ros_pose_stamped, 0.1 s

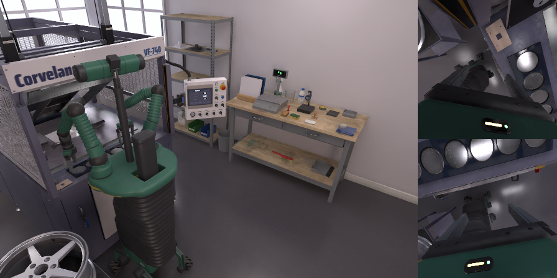R 330 -197 224, 0 0 -100, 0 -100 0, 110. L 386 221 178, 0 0 -100, 76 -65 -1, 98. Base. Camera -1284 859 1276, 53 -69 -50, -79 -61 0
right_pose: {position: {x: 0.3296, y: -0.1970, z: 0.2235}, orientation: {x: 1.000, y: 0.000, z: 0.001, w: 0.000}}
right_gripper: {position: 0.1100}
left_pose: {position: {x: 0.3863, y: 0.2212, z: 0.1781}, orientation: {x: -0.908, y: -0.419, z: 0.002, w: 0.002}}
left_gripper: {position: 0.0977}
base: {forward: 0.0000, left: 0.0000, turn_left: 0.000}

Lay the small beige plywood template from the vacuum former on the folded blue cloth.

right_pose: {position: {x: 0.3297, y: -0.1971, z: 0.2234}, orientation: {x: 1.000, y: -0.001, z: 0.001, w: 0.001}}
left_pose: {position: {x: 0.3978, y: 0.2252, z: 0.1682}, orientation: {x: -0.872, y: -0.489, z: -0.001, w: 0.000}}
left_gripper: {position: 0.0937}
